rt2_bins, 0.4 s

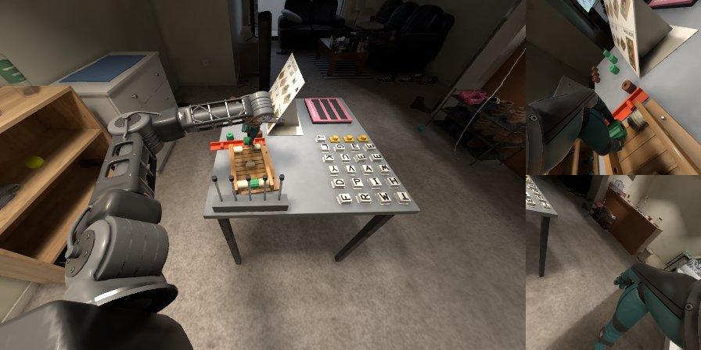R 433 -365 162, 0 0 -100, 100 0 0, 96, tips 15 -12 123, 21 106 124, 4 106 125, -13 107 122. L 420 639 91, -25 5 -97, -30 -95 2, 16, tips 15 -25 124, 15 -67 125, 6 -45 63, -10 -44 55. Base. Head 63 49. Camera 195 70 556, 30 59 -75, 89 -45 0

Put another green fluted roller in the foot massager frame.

0 128 128 128 128 128 128 0 128 128 128 128 128 128 128 128 128 128 128 128 136 108 126 119 91 130 253 128 128 128 128 128 128 128 128 128 128 128 128 128 128 128 128 128
